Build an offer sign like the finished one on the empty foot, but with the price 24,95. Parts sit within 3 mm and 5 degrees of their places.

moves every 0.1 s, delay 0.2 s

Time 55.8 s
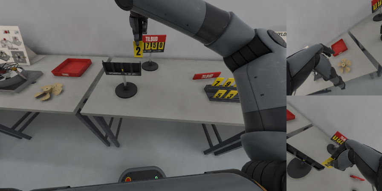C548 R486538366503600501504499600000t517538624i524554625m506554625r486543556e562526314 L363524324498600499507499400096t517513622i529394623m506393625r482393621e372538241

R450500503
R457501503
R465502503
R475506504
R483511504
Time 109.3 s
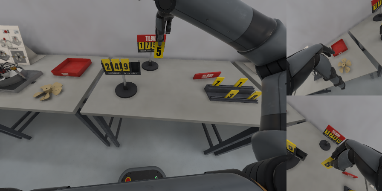C548 R510538363506600505503495600000t516538623i524555624m506554625r486542556e583530308 L363524324498600499508500400096t517513622i529394623m506393625r482393621e372538241

R462500503
R470503503
R479507502
R487509501
R493507500
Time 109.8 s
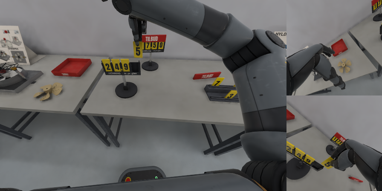C548 R489539365506600505503495600000t516538623i524555624m506554625r486542556e567528314 L363524324498600499507500400096t517513622i529394623m506393625r482393621e372538241

R497505500
hold
hold
hold
hold
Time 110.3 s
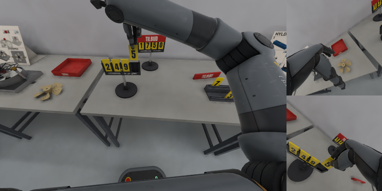C548 R486542366505600505503495600000t516538623i524555624m506554625r486542556e566529314 L363524324498600499507500400096t517513622i529394623m506393625r482393621e372538241

R500500500501499500500
R499501500501498500500e502497499
R499501500501498500500
R500501500501497500500
R500502500501497500500
R500502500501497500500
R501503500501497500500
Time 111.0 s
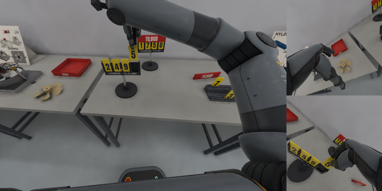C548 R485542366505600507499493600000t516538623i524555624m506554625r486542556e567529314 L363524324498600499507500400096t517513622i529394623m506393625r482393621e372538241

R502505500
R502505500
R502504500
R502502500
hold
